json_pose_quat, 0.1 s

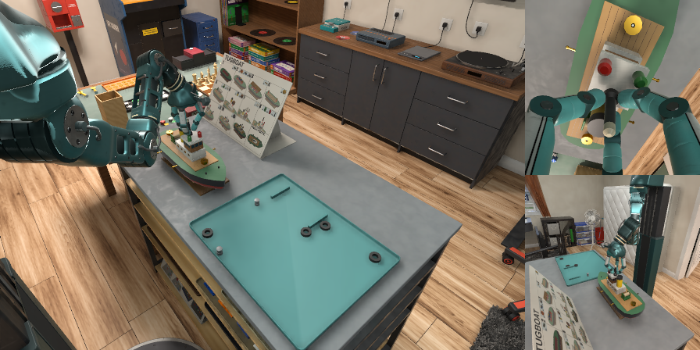R 491 350 1020, 1 1 -100, -98 19 -1, 17, tips 0 -18 152, 13 8 152, -14 8 152. Base. Camera 42 -527 1586, 52 58 -63, 75 -67 0
{"arm": {"position": [0.491, 0.350, 1.020], "rotation": [0.007, -0.636, 0.771, -0.001], "gripper": 0.017, "thumb": [0.000, -0.018, 0.152], "index": [0.013, 0.008, 0.152], "middle": [-0.014, 0.008, 0.152]}, "base": [0.000, 0.000, 0.000]}

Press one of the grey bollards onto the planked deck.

{"arm": {"position": [0.492, 0.349, 1.025], "gripper": 0.019, "index": [0.015, 0.009, 0.152], "middle": [-0.015, 0.009, 0.152]}}
